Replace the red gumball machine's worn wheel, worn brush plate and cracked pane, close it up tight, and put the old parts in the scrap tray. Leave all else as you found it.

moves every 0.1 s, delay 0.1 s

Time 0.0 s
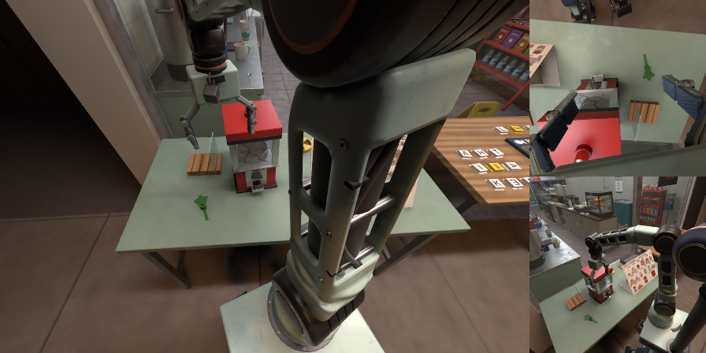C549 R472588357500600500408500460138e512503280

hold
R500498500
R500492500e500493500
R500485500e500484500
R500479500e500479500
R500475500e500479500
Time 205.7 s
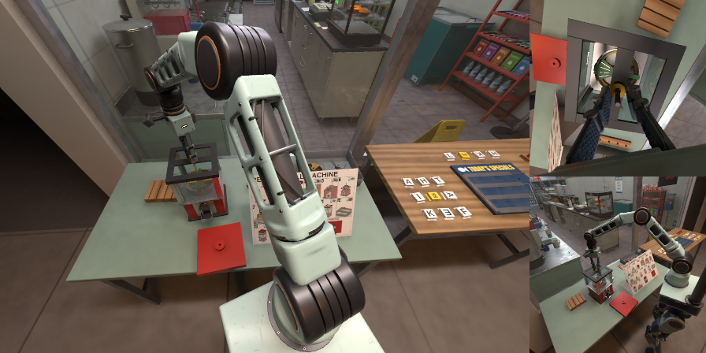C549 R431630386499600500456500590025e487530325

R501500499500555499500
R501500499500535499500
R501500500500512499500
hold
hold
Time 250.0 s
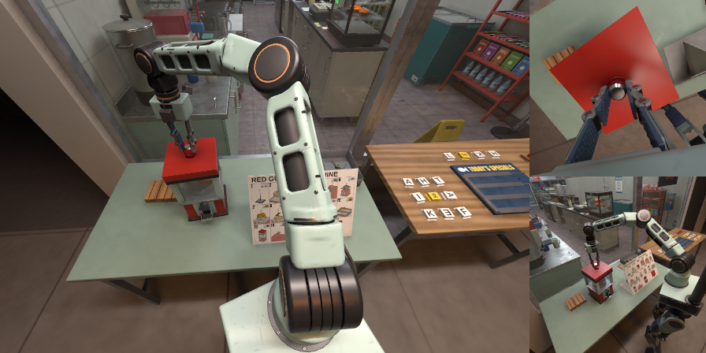C549 R431619385500600500595500468028e505539339

R501500500500559500500e493491491
R501500499500560499500
R501500499500560499500
R501500499500561499500e492491491
R501500499500560499500
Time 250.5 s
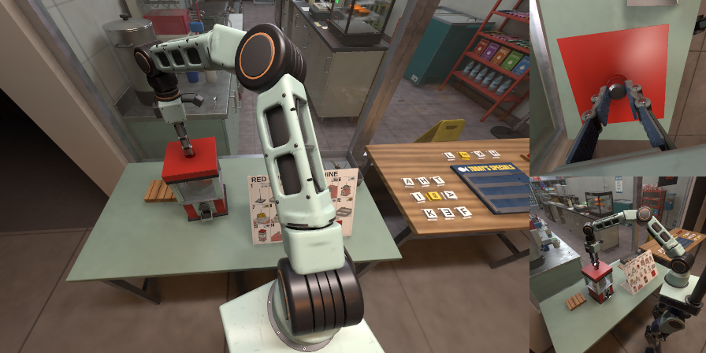C549 R430618385499600500524500403028e501535335

R502500498500559499500
R502500498500560500500
R502500498499560500500
R502500498499560500500e491496492
R501500498499559499500
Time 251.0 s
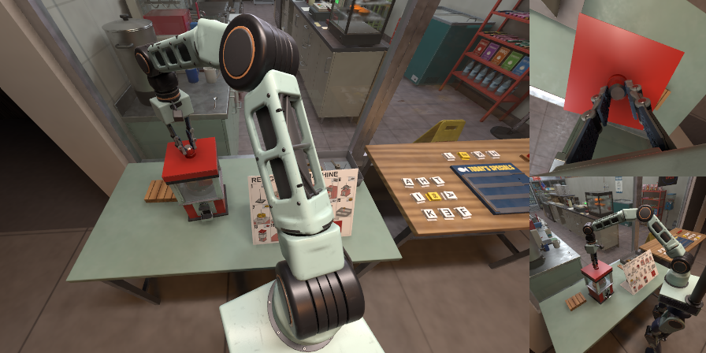C549 R430619386499600501416500446028e496530328

R501500497499559500500
R501500497499559500500
R501500497499559500500
R501500497500561500500e492496493
R500500497500559500500
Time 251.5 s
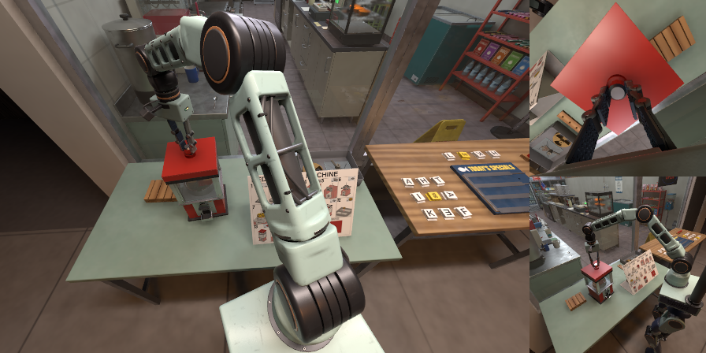C549 R431619386500600500415499552028e490528324

R500500497499560500500
R499500497500560500500
R499500498500556500500
R499500498500536500500
R499500498500512500500
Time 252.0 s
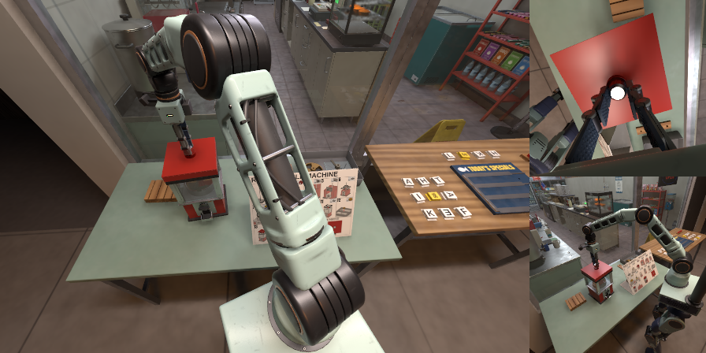C549 R432619386500600501504499600028e485527320

hold
hold
R499500498500497500514
R499500498500492500507
R499500498500472500500
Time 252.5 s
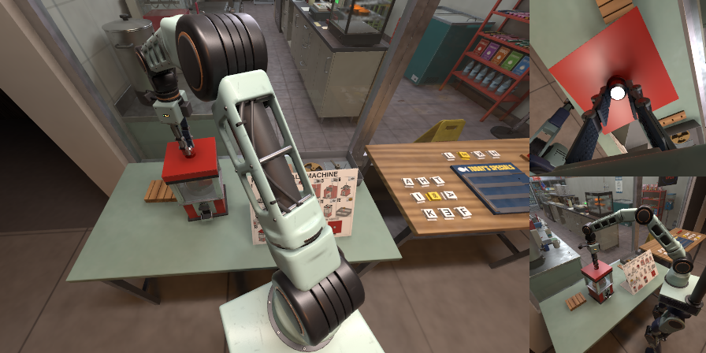C549 R432619386500600500506500600033e485527320

R501500501500452500500
R501501501500442500500e512503511
R500501500500440500500
R500500500500441500500
R500500500500441500500
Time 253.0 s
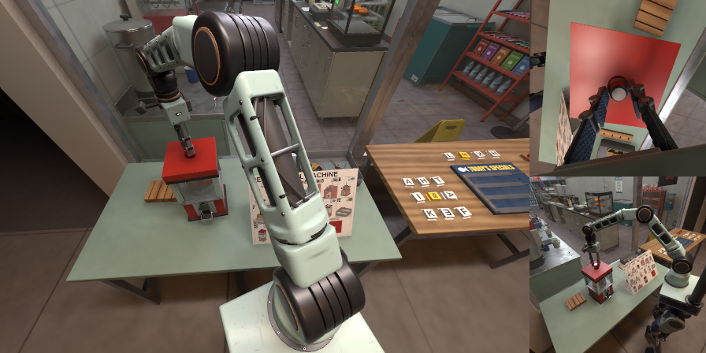C549 R431619386500600501431499573036e490528323

R500500500500441500500
R500500500500441499500
R500500500500441499500e510506511
R500500500500441500500
R501500500500441500500
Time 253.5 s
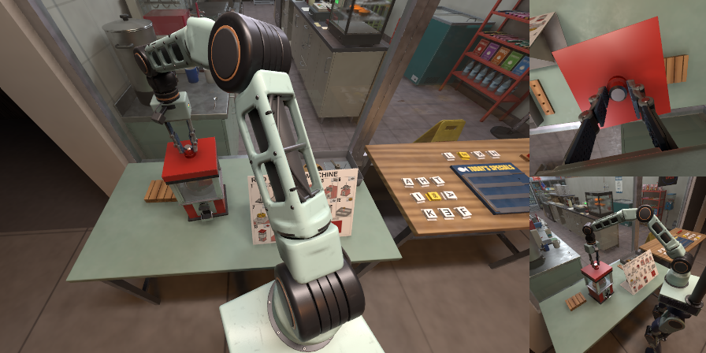C549 R430619386500600500408500461036e496530329

R500500500500441500500
R499500500499441500500
R500500501500441500500e510509512
R500500500500442500500
R500500499500441500500
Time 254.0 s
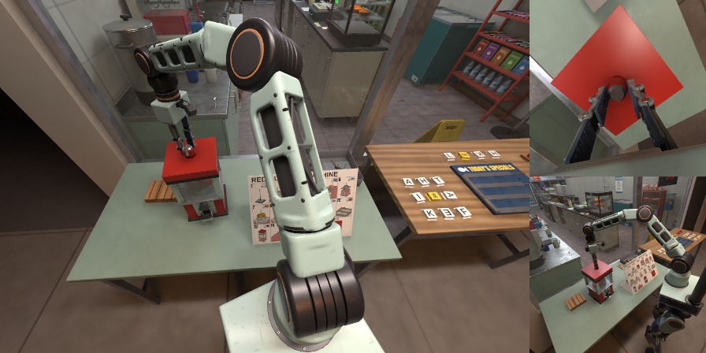C549 R430619385500600500493500400036e501534334

R500500500500440500500
R500500500500441500500
R500501500500441500500e508512511
R500501500500441500500
R500500501500442500500
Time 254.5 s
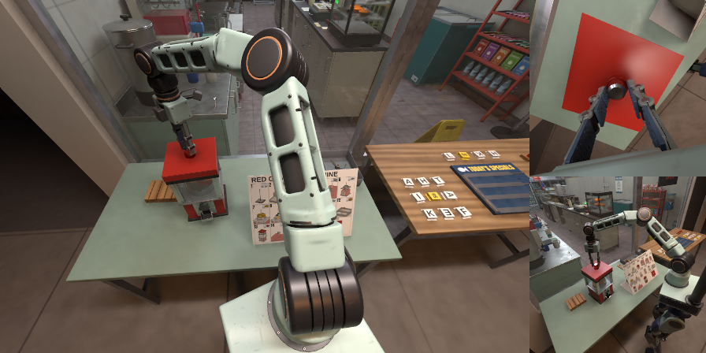C549 R431619385500600500587500450036e505539339

R500500500500445500464
R500500500500464500500
R500500500500489500500
R500500500500521500500e500497498
R500500500500547500500
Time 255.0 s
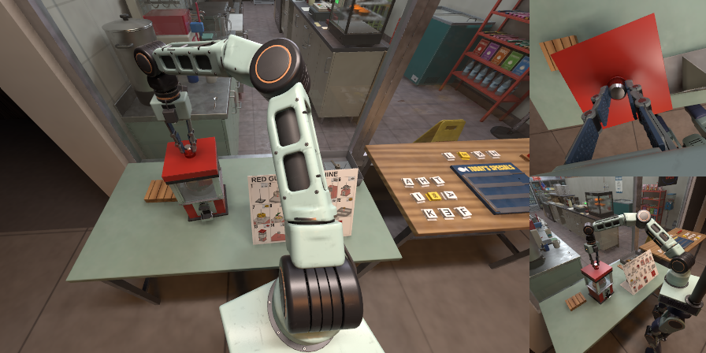C549 R431619385500600500600500508028e506541341

R500500500500558500500
R501500500500559500500e494490491
R501500500500560500500
R501500500500559499500
R501500499500559499500
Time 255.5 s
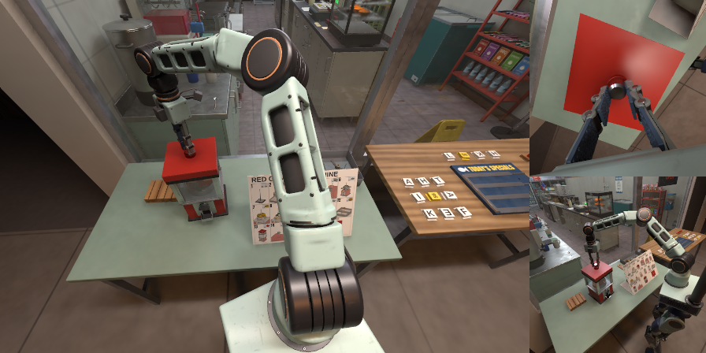C549 R430619385499600500555500416028e502536336

R501500499500561499500e493492491
R502500499500561499500
R502500498500559500500
R502500498500560500500
R501500498499560499500
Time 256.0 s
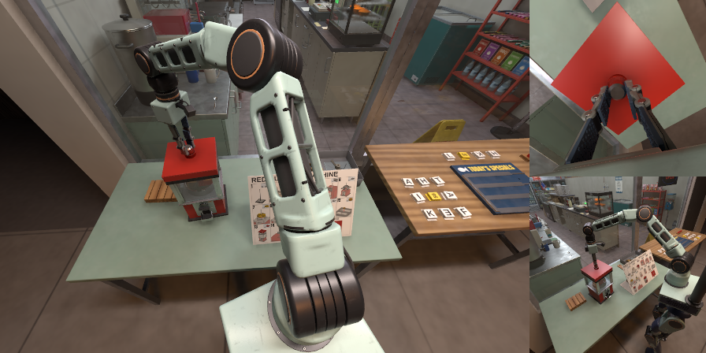C549 R430619386499600501447500415028e498531330

R501500497499559499500
R501500497499559500500e492495492
R501500497499560500500
R501500497500560500500
R501500497500559500500
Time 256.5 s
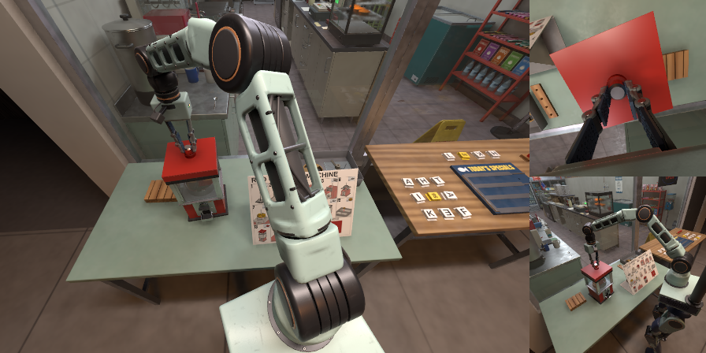C549 R431619386500600500400500510028e492529326

R501500497500561500500
R500500497500561500500e493497493
R500500497500559500500
R500500497500560501500
R501500498500557500500
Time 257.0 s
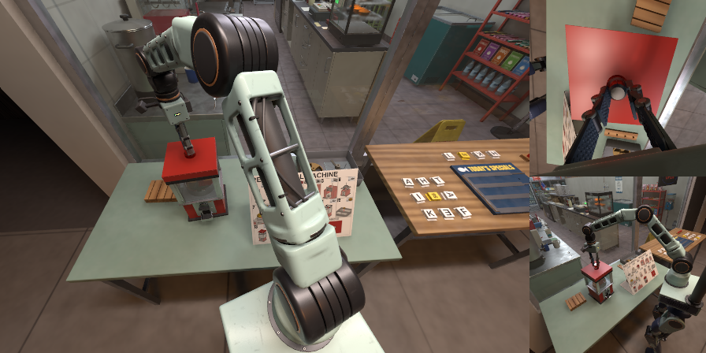C549 R431619386500600501464499593029e487527321

R501500498499538500500
hold
R500500498500503500500
hold
hold
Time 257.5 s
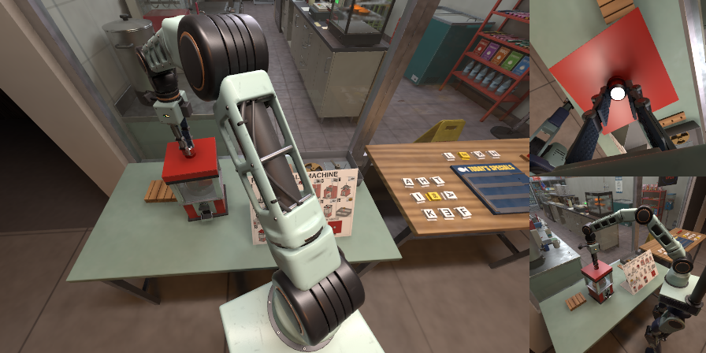C549 R432619386500600500508500600028e486527320

R500500498500500500516
hold
hold
R500500500
hold
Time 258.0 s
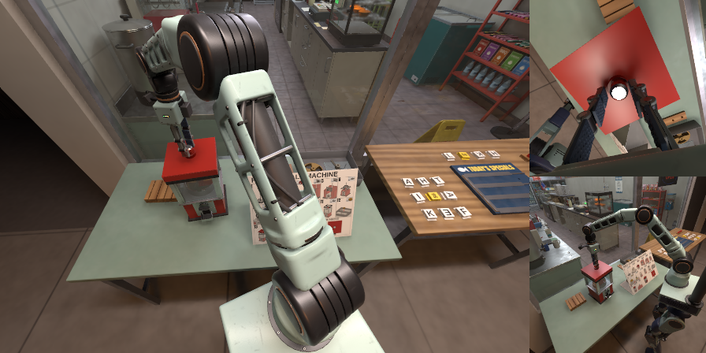C549 R432619385500600500508500600044e486527320

hold
hold
R500489500
R500477500
R500467500
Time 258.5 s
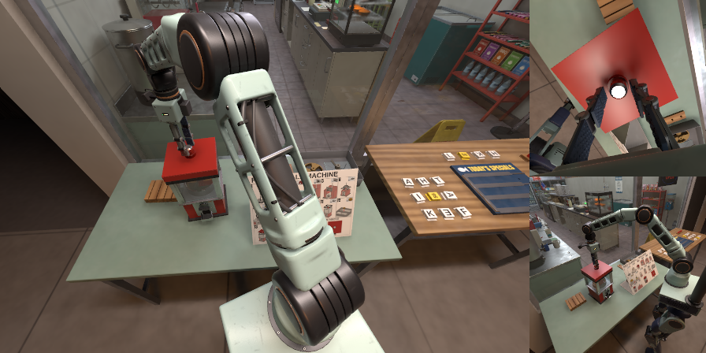C549 R432614386500600501508499600044e486526319

R500464501
R500468500
R500477499
R500488499
hold
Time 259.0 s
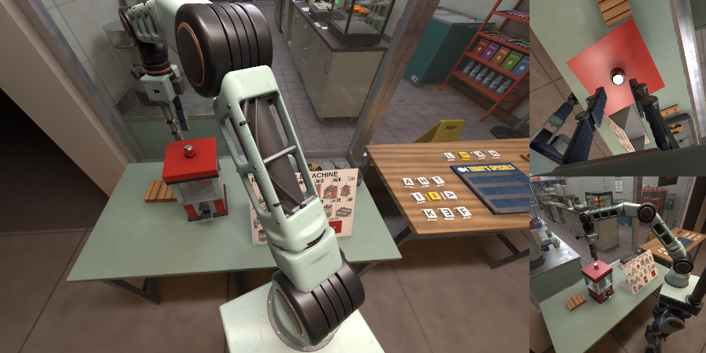C549 R432600385500600501508499600044e487524317

hold
hold
hold
hold
hold
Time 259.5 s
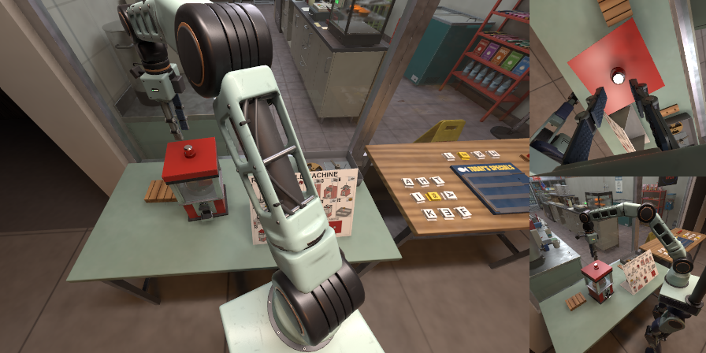C549 R432600385500600500508500600044e487524317

hold
hold
hold
hold
hold
